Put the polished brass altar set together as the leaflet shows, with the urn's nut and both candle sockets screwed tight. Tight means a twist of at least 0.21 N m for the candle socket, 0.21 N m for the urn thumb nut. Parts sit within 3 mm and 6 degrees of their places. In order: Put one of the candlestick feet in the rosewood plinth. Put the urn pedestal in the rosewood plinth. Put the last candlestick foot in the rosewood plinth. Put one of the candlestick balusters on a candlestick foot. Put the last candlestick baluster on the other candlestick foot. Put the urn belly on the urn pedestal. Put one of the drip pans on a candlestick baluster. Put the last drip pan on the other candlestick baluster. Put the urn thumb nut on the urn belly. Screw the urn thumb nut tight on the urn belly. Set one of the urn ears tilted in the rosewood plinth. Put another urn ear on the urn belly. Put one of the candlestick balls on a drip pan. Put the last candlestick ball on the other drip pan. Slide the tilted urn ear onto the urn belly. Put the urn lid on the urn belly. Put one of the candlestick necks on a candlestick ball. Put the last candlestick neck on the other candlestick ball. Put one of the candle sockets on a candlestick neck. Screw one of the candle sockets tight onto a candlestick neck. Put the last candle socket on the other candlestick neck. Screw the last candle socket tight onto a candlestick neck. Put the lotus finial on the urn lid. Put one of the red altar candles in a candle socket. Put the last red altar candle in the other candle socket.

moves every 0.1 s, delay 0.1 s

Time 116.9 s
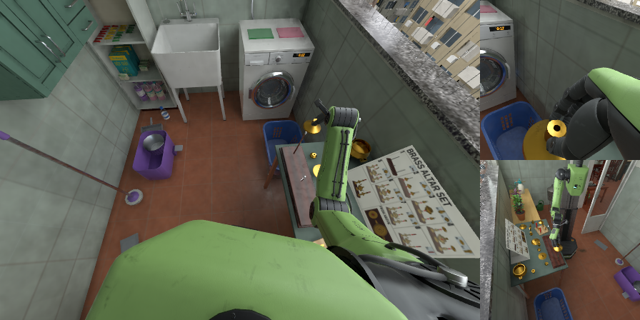C561 R582634371477592532576497565016t516532624i525564625m506563625r490543556e564620271

R495513500500498500500
R498504499
hold
hold
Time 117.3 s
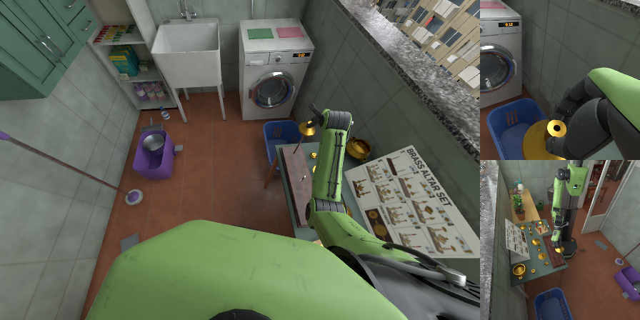C561 R579639371476592531574497567016t516532624i524564625m506563625r490543556e560621271

hold
hold
R500500498499498499500
R499502497498496497500
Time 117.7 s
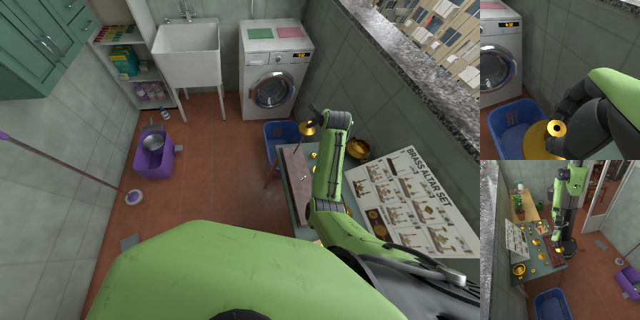C561 R579639371476592530574497567016t516532624i524564625m506563625r490543556e561621271

R499502497498496497500
R499502498499497497500
R499502499499498498500
R499503499
